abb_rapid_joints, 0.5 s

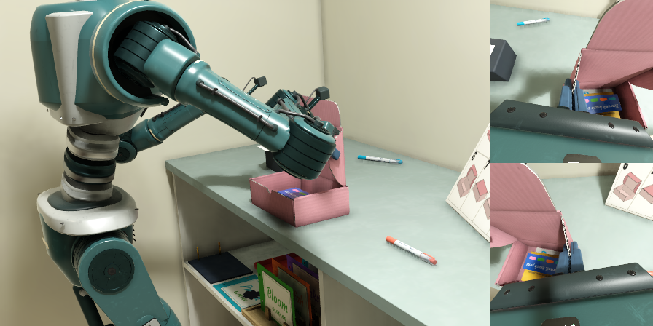R joints 47 40 -70 118 16 -66 59, 504 -88 955, 72 24 -65, 32 -95 1, 2. L joints 15 25 -29 119 12 -72 24, 506 135 954, 73 -20 -65, -27 -96 0, 2. Torso joints 463. Base. Camera -320 -1356 1338, 42 87 -25, 89 -45 -8
T_ROB_R: MoveAbsJ [46.7,40.1,-70.2,117.7,16.0,-65.9,58.6], vmax, fine, tool0;
T_ROB_R: g_MoveTo 2.1;
T_ROB_L: MoveAbsJ [15.2,25.1,-29.2,119.5,12.2,-71.8,24.2], vmax, fine, tool0;
T_ROB_L: g_MoveTo 2.0;
Set_torso [462.5];
Set_base [0.0,0.0,0.0];

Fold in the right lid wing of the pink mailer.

T_ROB_R: MoveAbsJ [44.4,31.1,-70.3,114.7,4.2,-79.8,69.8], vmax, fine, tool0;
T_ROB_R: g_MoveTo 0.0;
T_ROB_L: MoveAbsJ [13.0,14.5,-33.1,118.6,-11.1,-79.4,37.2], vmax, fine, tool0;
T_ROB_L: g_MoveTo 0.0;
Set_torso [463.6];
Set_base [0.0,0.2,0.0];
